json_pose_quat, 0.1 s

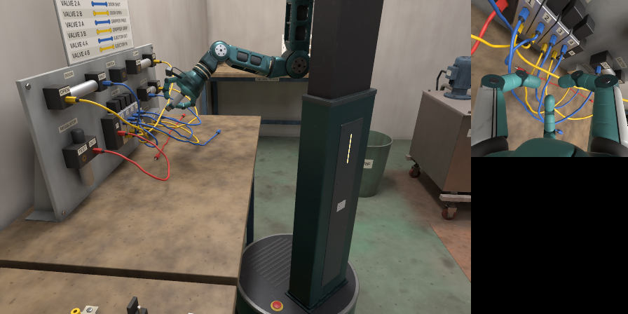R 306 363 995, 65 40 -65, 66 -72 22, 32, tips 0 -24 136, 21 12 137, -21 12 136. Base. Camera -689 864 1290, 71 -56 -42, -63 -78 -2
{"arm": {"position": [0.306, 0.363, 0.995], "rotation": [0.054, -0.828, -0.373, -0.415], "gripper": 0.032, "thumb": [0.000, -0.024, 0.136], "index": [0.021, 0.012, 0.137], "middle": [-0.021, 0.012, 0.136]}, "base": [0.000, 0.000, 0.000]}

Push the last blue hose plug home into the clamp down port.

{"arm": {"position": [0.314, 0.327, 0.988], "rotation": [0.002, -0.859, -0.323, -0.397], "gripper": 0.033, "thumb": [0.000, -0.025, 0.136], "middle": [-0.022, 0.013, 0.137]}}
